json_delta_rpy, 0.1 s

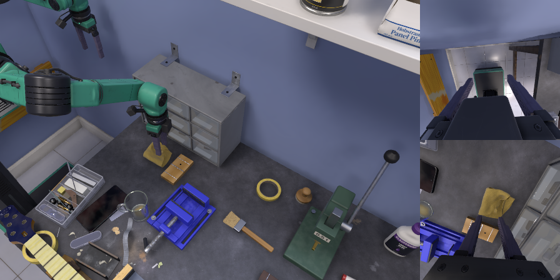R 294 -494 821, -4 -2 -100, 96 29 -5, 37. L 435 -44 934, 0 0 -100, 0 -100 0, 80. Camera -156 -1008 1704, 51 35 -79, 58 -81 1

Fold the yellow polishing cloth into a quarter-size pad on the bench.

{"right": {"position": {"x": -0.2, "y": -5.6, "z": 0.5}, "rotation": {"roll": -0.1, "pitch": -0.3, "yaw": 6.5}, "grip": 0.56}}
